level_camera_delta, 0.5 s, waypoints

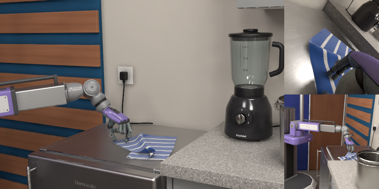R -97 466 1600, 0 100 0, 97 0 -25, 33, tips 15 23 122, 24 71 123, 6 72 123, -9 31 79, -18 32 70. Camera 1332, 0 18 98, 100 2 0

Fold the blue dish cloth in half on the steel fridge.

R500506500501499500498t500501500i500497500m500498500r500500499l500500501
